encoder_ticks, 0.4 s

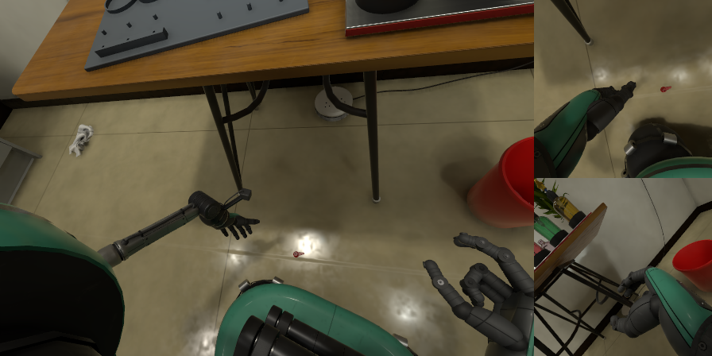R joints 7 70 -59 137 87 58 21, 376 -101 575, 53 84 -13, 84 -54 0, 42, tips 14 19 124, 24 75 125, 6 75 125, -10 40 66, -21 39 60. L joints 4 45 -18 92 47 -59 56, 283 297 246, -53 -53 -66, -47 -47 75, 7, tips 69 -88 86, 29 -107 120, 6 -113 128, -18 -110 121, -47 -112 96. Torso joints 5. Base. Head 27 39. Camera 285 39 961, 27 35 -89, 39 -89 -23
2131,2846,1373,3604,3042,2704,2286,42,14,19,124,24,75,125,6,75,125,-10,40,66,-21,39,60,2095,2560,1846,3099,2585,1372,2689,7,69,-88,86,29,-107,120,6,-113,128,-18,-110,121,-47,-112,96,5,0,0,2048,2354,2491

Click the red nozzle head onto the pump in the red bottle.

2131,2846,1373,3604,3042,2704,2286,42,15,19,124,24,76,125,6,75,125,-10,40,66,-21,39,60,2095,2560,1846,3099,2585,1372,2689,0,68,-87,86,26,-89,123,6,-91,130,-16,-91,124,-48,-118,89,5,0,0,2048,2354,2491
